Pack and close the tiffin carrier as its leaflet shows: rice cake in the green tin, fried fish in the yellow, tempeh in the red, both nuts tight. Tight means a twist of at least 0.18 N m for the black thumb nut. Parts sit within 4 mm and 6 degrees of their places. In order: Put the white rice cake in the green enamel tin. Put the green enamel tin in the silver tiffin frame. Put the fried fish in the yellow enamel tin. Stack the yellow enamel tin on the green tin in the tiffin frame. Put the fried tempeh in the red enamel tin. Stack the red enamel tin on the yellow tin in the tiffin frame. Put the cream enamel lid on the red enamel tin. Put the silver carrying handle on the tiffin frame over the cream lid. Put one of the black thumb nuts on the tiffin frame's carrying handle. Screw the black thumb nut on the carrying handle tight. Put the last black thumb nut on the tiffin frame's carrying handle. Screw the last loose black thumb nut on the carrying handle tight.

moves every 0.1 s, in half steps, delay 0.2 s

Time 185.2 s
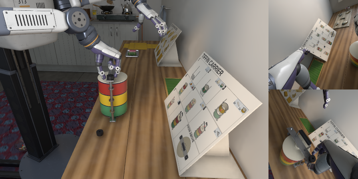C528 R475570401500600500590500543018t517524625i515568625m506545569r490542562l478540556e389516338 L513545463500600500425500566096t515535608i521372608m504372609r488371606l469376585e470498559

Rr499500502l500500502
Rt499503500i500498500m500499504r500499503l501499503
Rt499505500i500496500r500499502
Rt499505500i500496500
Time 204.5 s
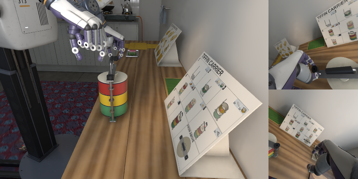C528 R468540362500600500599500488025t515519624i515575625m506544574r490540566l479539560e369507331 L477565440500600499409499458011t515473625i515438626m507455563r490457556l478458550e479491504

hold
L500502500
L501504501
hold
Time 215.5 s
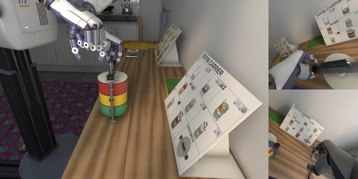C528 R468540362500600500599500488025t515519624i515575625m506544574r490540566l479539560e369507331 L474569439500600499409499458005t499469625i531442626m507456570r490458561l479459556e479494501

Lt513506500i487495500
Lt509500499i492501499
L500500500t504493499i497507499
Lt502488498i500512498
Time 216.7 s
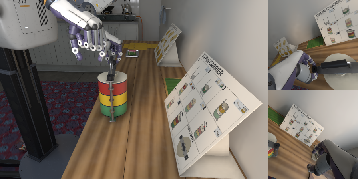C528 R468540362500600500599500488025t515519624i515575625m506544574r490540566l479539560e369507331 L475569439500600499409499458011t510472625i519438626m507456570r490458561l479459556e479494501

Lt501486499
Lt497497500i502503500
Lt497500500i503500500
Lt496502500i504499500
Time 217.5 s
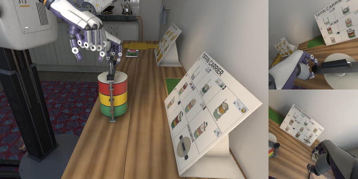C528 R468540362500600500599500488025t515519624i515575625m506544574r490540566l479539560e369507331 L474569439500600499409499458006t499469625i531441626m507456570r490458561l479459556e479494501

Lt511503499i490498499
Lt506496499i495504499
Lt502490498i499510498
Lt501487498i501513498
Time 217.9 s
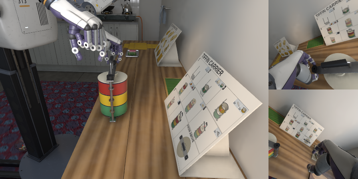C528 R468540362500600500599500488025t515519624i515575625m506544574r490540566l479539560e369507331 L474569439500600499409499458017t513477625i517434626m507456570r490458561l479459556e479494501

Lt498489498
Li502511497
Lt497489498i503512497
Lt496488498i504512497
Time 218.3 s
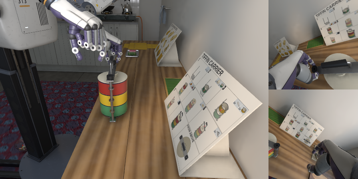C528 R468540362500600500599500488025t515519624i515575625m506544574r490540566l479539560e369507331 L475569439500600499409500458011t515473624i516437626m507456570r490458561l479459556e479494501

Lt496487498i504512496
Lt497486498i504513496
Lt498486498i503513496
Lt499486498i501513497
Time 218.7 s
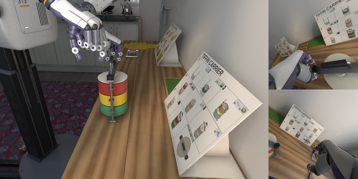C528 R468540362500600500599500488025t515519624i515575625m506544574r490540566l479539560e369507331 L475569439500600499409500458010t511472625i520438626m507456570r490458561l479459556e479494501

Lt501487498i499513497
Lt497499500i503502500
Lt495502500i504499499
Li503498499
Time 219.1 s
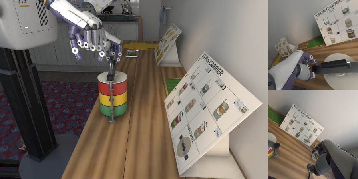C528 R468540362500600500599500488025t515519624i515575625m506544574r490540566l479539560e369507331 L474569439500600499409499458004t503467625i527442626m507456570r490458561l479459556e479494501

Lt501505500i498495500
Lt508507500i492493500
Lt514507500i487493500
Lt513505500i488495500
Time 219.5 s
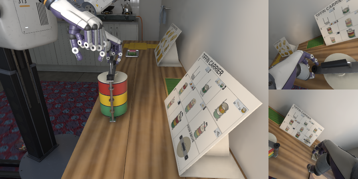C528 R468540362500600500599500488025t515519624i515575625m506544574r490540566l479539560e369507331 L474569439500600499409499458006t499469625i531441625m507456570r490458561l479459556e479494501

Lt508499499i493502499
Lt504492499i498509499
Lt502488498i501513498
Lt499489498i502512498
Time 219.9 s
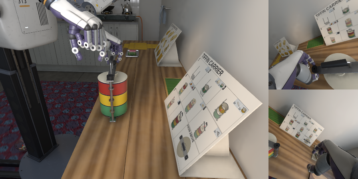C528 R468540362500600500599500488025t515519624i515575625m506544574r490540566l479539560e369507331 L474569439500600499409499458016t514476625i516434625m507456570r490458561l479459556e479494501

Lt498489498
Lt498489498i503511497
Lt497489498i504512497
Lt496488497i504512496
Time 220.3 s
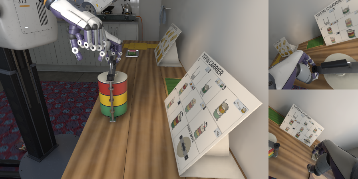C528 R468540362500600500599500488025t515519624i515575625m506544574r490540566l479539560e369507331 L475569439500600499409500458011t514473625i516437626m507456570r490458561l479459556e479494501

Lt497487498i504513496
Lt498486498i503513496
Lt499486498i501513496
Lt501486499i499513497
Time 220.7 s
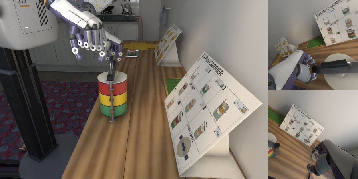C528 R468540362500600500599500488025t515519624i515575625m506544574r490540566l479539560e369507331 L475569439500600499409500458009t508471625i523439626m507456570r490458561l479459556e479494501

Lt497497500i502503500
Lt496500500i503500500
Lt496501499i504499499
L500502500t499503500i501497500
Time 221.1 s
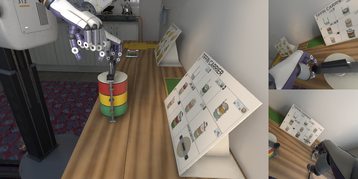C528 R468540362500600500599500488025t515519624i515575625m506544574r490540566l479539560e369507331 L474569439500600499409499458004t502468625i528442626m507456570r490458561l479459556e479494501

Lt505507500i495494500
Lt512508500i488493500
Lt514506500i486494500
Lt510501500i490499500
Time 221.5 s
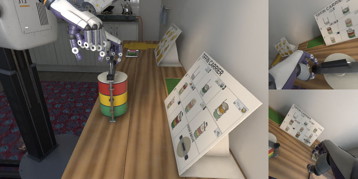C528 R468540362500600500599500488025t515519624i515575625m506544574r490540566l479539560e369507331 L474569439500600499409499458009t501471625i529439626m507456570r490458561l479459556e479494501

Lt505495499i496506499
Lt502489498i500512498
Lt501488498i501513497
Lt498489498i502512497
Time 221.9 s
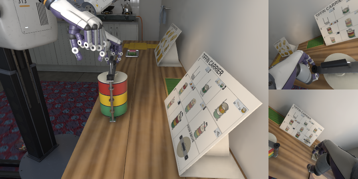C528 R468540362500600500599500488025t515519624i515575625m506544574r490540566l479539560e369507331 L474569439500600499409499458016t514476625i516434626m507456570r490458561l479459556e479494501

Li503512497
Lt497489498i504512497
Lt497488498i505512497
Lt496487498i504513496
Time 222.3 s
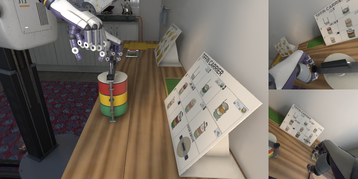C528 R468540362500600500599500488025t515519624i515575625m506544574r490540566l479539560e369507331 L474569439500600499409499458011t514472625i516437626m507456570r490458561l479459556e479494501

Lt497486498i503514496
Lt498486498i502514496
Lt500486498i501514496
hold
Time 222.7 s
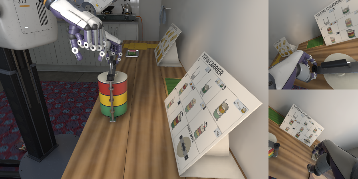C528 R468540362500600500599500488025t515519624i515575625m506544574r490540566l479539560e369507331 L474569439500600499409499458009t507471625i523439626m507456570r490458561l479459556e479494501

Lt497499500i503502500
Lt495501500i503499500
Lt497502500i502498500
Lt502505500i497495500
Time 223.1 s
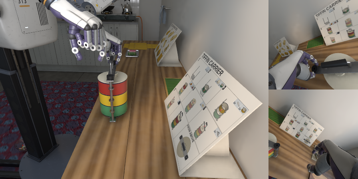C528 R468540362500600500599500488025t515519624i515575625m506544574r490540566l479539560e369507331 L474569439500600499409499458005t501468625i530442626m507456570r490458561l479459556e479494501

Lt510507500i491493500
Lt514507500i487493500
Lt512504499i489497499
Lt507498499i494503499
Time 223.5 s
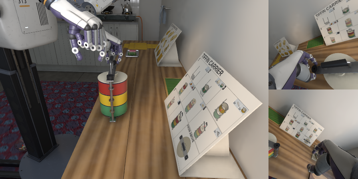C528 R468540362500600500599500488025t515519624i515575625m506544574r490540566l479539560e369507331 L474569439500600499409499458011t503473625i526437626m507456570r490458561l479459556e479494501

Lt503491498i498509498
Lt502488498i501513498
Lt499489498
Lt498489498i502512497
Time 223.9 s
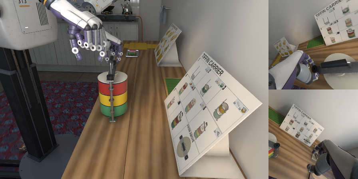C528 R468540362500600500599500488025t515519624i515575625m506544574r490540566l479539560e369507331 L474569439500600499409499458013t515473624i515436625m507456570r490458561l479459556e479494501

Lt497489498i503512497
Lt497488498i504512497
Lt496487498i505513497
Lt496486498i504513496
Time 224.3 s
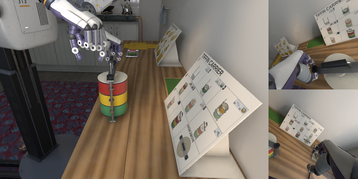C528 R468540362500600500599500488025t515519624i515575625m506544574r490540566l479539560e369507331 L475569439500600499409500458012t513473625i517437626m507456570r490458561l479459556e479494501

Lt497486498i503514496
Lt499485498i501514496
Li500514496
Lt497497500i502503500
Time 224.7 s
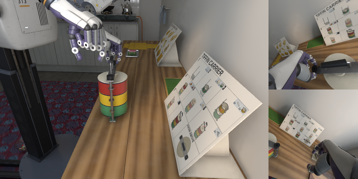C528 R468540362500600500599500488025t515519624i515575625m506544574r490540566l479539560e369507331 L474569439500600499409499458008t505470625i526440626m507456570r490458561l479459556e479494501

Lt496500500i503500500
Lt496502500i503498500
Lt500504499i500496499
Lt507507500i493494500
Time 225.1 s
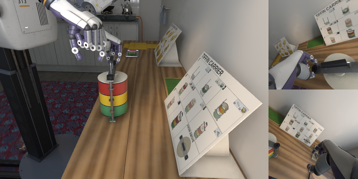C528 R468540362500600500599500488025t515519624i515575625m506544574r490540566l479539560e369507331 L474569439500600499409499458005t500469625i530442626m507456570r490458561l479459556e479494501

Lt513507500i488493500
L500500500t514506500i487495500
Lt509500499i492501499
Lt504493499i497507499
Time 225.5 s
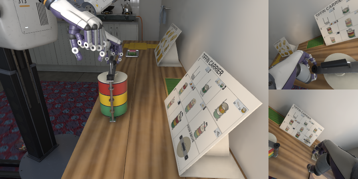C528 R468540362500600500599500488025t515519624i515575625m506544574r490540566l479539560e369507331 L474569439500600499409499458016t509475625i521434626m507456570r490458561l479459556e479494501

Lt501488498i500512498
Lt498488498i501513497
Li502512497
Lt498489498i503512497
Lt498488498i504513497
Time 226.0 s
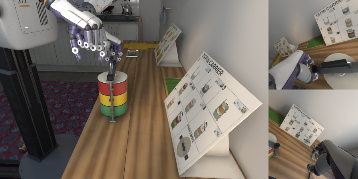C528 R468540362500600500599500488025t515519624i515575625m506544574r490540566l479539560e369507331 L474569439500600499409499458013t515473624i515436626m507456570r490458561l479459556e479494501

Lt497487498i504513497
Lt496486497i504514496
Lt497486498i503514496
Lt499486498i502514496
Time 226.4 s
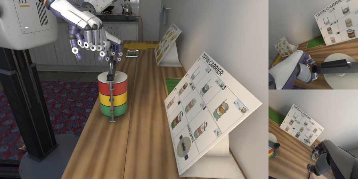C528 R468540362500600500599500488025t515519624i515575625m506544574r490540566l479539560e369507331 L474569439500600499409499458012t511473625i520437626m507456570r490458561l479459556e479494501

Lt501486498i500514496
Lt497497500i502503500
Lt496500500i502501500
Lt495502500i503499500
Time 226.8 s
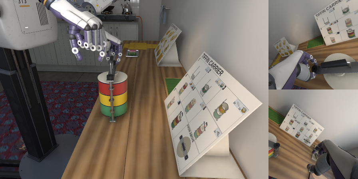C528 R468540362500600500599500488025t515519624i515575625m506544574r490540566l479539560e369507331 L474569439500600499409499458004t503468624i528442626m507456570r490458561l479459556e479494501

Lt498503500i501498499
Lt504506500i496494499
Lt511507500i490492500
Lt514507500i487494500
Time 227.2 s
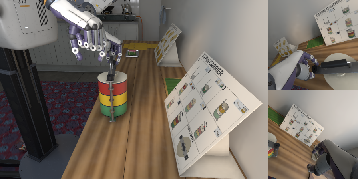C528 R468540362500600500599500488025t515519624i515575625m506544574r490540566l479539560e369507331 L474569439500600499409499458006t498469625i531441626m507456570r490458561l479459556e479494501

Lt512503500i490499500
Lt506496499i495505499
Lt502489498i499510498
Lt501487498i501512498
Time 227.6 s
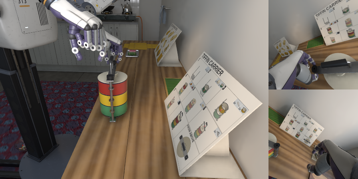C528 R468540362500600500599500488025t515519624i515575625m506544574r490540566l479539560e369507331 L474569439500600499409499458017t513477625i517434626m507456570r490458561l479459556e479494501

Lt499489498i502512498
Lt498489498
Lt497489498i503512497
Lt496488497i504512496
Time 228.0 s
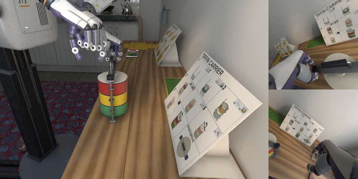C528 R468540362500600500599500488025t515519624i515575625m506544574r490540566l479539560e369507331 L474569439500600499409499458011t515473625i516437626m507456570r490458561l479459556e479494501

Li504513496
Lt497486498i504513496
Lt498486498i503513496
Lt499486499i502513497
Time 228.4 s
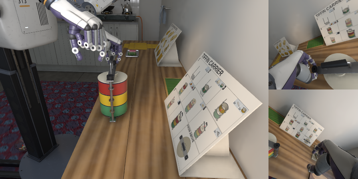C528 R468540362500600500599500488025t515519624i515575625m506544574r490540566l479539560e369507331 L475569439500600499409500458010t510472625i519438626m507456570r490458561l479459556e479494501

Lt501487499i499513497
Lt497499500i503502500
Lt495502500i504499500
Li503498499
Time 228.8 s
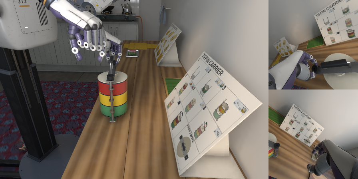C528 R468540362500600500599500488025t515519624i515575625m506544574r490540566l479539560e369507331 L474569439500600499409499458003t503467625i528442626m507456570r490458561l479459556e479494501

Lt501505500i498495500
Lt509507500i492493500
Lt514508500i487493500
Lt513505500i488496500
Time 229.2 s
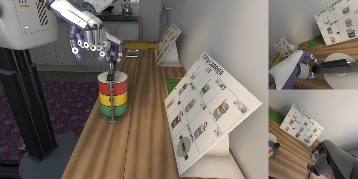C528 R468540362500600500599500488025t515519624i515575625m506544574r490540566l479539560e369507331 L474569439500600499409499458007t499470625i530440626m507456570r490458561l479459556e479494501

Lt508499499i493502499
Lt503492498i498508498
Lt501488498i500513498
Lt498489498i501512498
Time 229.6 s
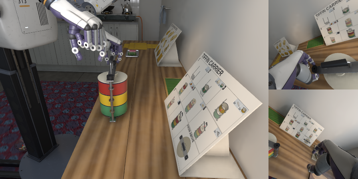C528 R468540362500600500599500488025t515519624i515575625m506544574r490540566l479539560e369507331 L474569439500600499409499458016t515476625i516434626m507456570r490458561l479459556e479494501

Li502511497
Lt498489498i504511497
Lt497489498i504512497
Lt496488498i504512497
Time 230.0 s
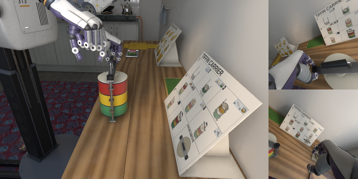C528 R468540362500600500599500488025t515519624i515575625m506544574r490540566l479539560e369507331 L475569439500600499409500458011t514473625i515437626m507456570r490458561l479459556e479494501

Lt497487498i504513497
Lt497486498i503513496
Lt499486498i502514496
L500502500t500486498
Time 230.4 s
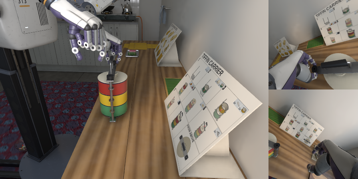C528 R468540362500600500599500488025t515519624i515575625m506544574r490540566l479539560e369507331 L474569439500600499409500458010t510472625i521438626m507455570r490458561l479459556e479494501

Lt497497500i503503500
Lt496500500i503500500
Lt496502500i504499500
Lt499504500i500497500
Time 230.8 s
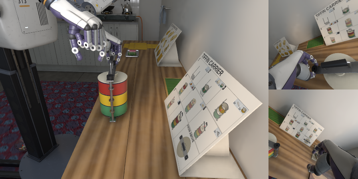C528 R468540362500600500599500488025t515519624i515575625m506544574r490540566l479539560e369507331 L474569439500600499409499458004t502468625i528442626m507455570r490458561l479459556e479494501

Lt505507500i494494500
Lt512507500i489493500
Lt514506500i487494500
Lt510501499i491499499
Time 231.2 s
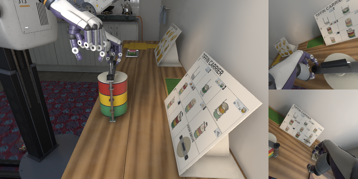C528 R468540362500600500599500488025t515519624i515575625m506544574r490540566l479539560e369507331 L474569439500600499409499458008t500471625i530440626m507455570r490458561l479459556e479494501

Lt505495499i496506499
Lt502489498i500511498
Lt501488498i501512497
Lt499489498i502512497
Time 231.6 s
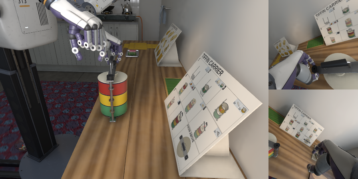C528 R468540362500600500599500488025t515519624i515575625m506544574r490540566l479539560e369507331 L474569439500600499409499458014t515475624i516435626m507455570r490458561l479459556e479494501

Lt498489498
Lt497489498i503512497
Lt496488498i504512497
Lt496487498i504513497
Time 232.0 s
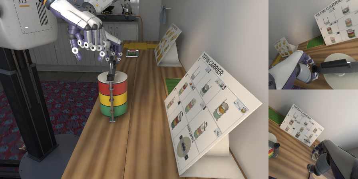C528 R468540362500600500599500488025t515519624i515575625m506544574r490540566l479539560e369507331 L474569439500600499409499458011t514472625i517437626m507455570r490458561l479459556e479494501

Lt497486498i504513496
Lt498486498i502514496
Lt500486498i501514496
Lt501486498
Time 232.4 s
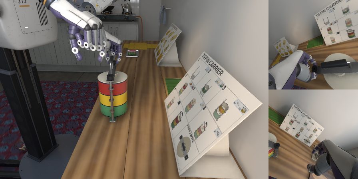C528 R468540362500600500599500488025t515519624i515575625m506544574r490540566l479539560e369507331 L474569439500600499409499458009t507471625i523439626m507455570r490458561l479459556e479494501

Lt496498500i503502500
Lt495501500i504499500
Lt497503500i502498500
Lt503506500i497495500
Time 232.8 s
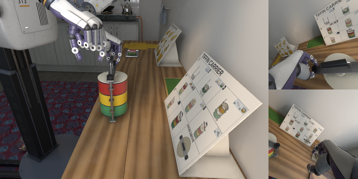C528 R468540362500600500599500488025t515519624i515575625m506544574r490540566l479539560e369507331 L474569439500600499409499458004t500468625i529442626m507455570r490458561l479459556e479494501

Lt510508500i491493500
Lt514507500i487493500
Lt512503499i489497499
Lt507497499i494503499
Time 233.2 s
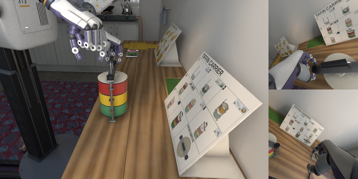C528 R468540362500600500599500488025t515519624i515575625m506544574r490540566l479539560e369507331 L474569439500600499409499458014t506474625i524436626m507455570r490458561l479459556e479494501

Lt503491498i498509498
Lt502488498i501512498
Lt499489498i502512497
Lt498489498
